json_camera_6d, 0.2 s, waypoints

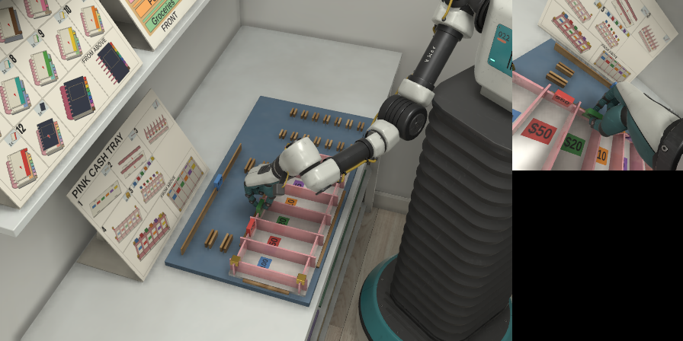R 10 86 1599, 3 71 70, -92 -25 29, 5, tips 15 32 124, 16 59 126, 6 45 63, -10 43 56, -22 42 51. Base. Camera 1261, -2 -71 -70
{"arm": {"position": [0.010, 0.086, 1.599], "rotation": [-0.385, 0.658, -0.647, -0.923, -0.252, 0.292], "gripper": 0.005, "thumb": [0.015, 0.032, 0.124], "index": [0.016, 0.059, 0.126], "middle": [0.006, 0.045, 0.063], "ring": [-0.010, 0.043, 0.056], "little": [-0.022, 0.042, 0.051]}, "base": [0.000, 0.000, 0.000]}

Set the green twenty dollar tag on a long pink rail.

{"arm": {"position": [0.010, 0.086, 1.598], "rotation": [-0.385, 0.657, -0.648, -0.923, -0.253, 0.292], "gripper": 0.011, "thumb": [0.015, 0.028, 0.124], "index": [0.015, 0.064, 0.125], "middle": [0.006, 0.043, 0.068], "ring": [-0.010, 0.040, 0.061], "little": [-0.021, 0.040, 0.056]}, "base": [0.000, 0.000, 0.000]}
